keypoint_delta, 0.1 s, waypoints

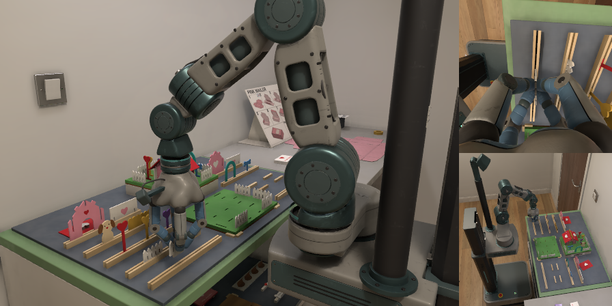R -108 397 721, 0 100 0, -24 0 97, 4, tips 0 -10 156, 10 0 155, 0 13 156, -11 0 156. Base. Camera 470, 0 27 96, 100 0 0

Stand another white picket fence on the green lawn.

R528486558507499508493499491t500510494i485500492m499481489r518500489 B501500500
